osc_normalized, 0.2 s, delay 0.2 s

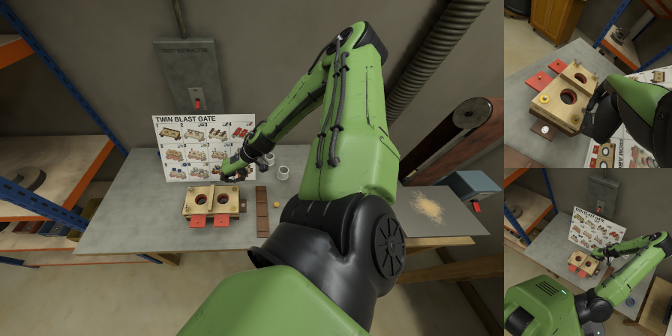R 399 -291 122, 0 0 -100, 71 70 0, 2, tips 17 34 106, 19 57 109, 7 45 63, -10 43 56. Base. Head -49 52. Camera 100 -57 678, 41 -47 -78, -75 -66 0

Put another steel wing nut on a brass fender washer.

[0.010, 0.003, -0.042, 0.000, 0.000, 0.000, 1.00, 0.009, 0.001, 0.006, 0.000, 0.000, 0.000, 0.000, 0.000, 0.000, 0.000, 0.000, 0.000, 0.000, 0.000, 0.000, 0.000, 0.000]
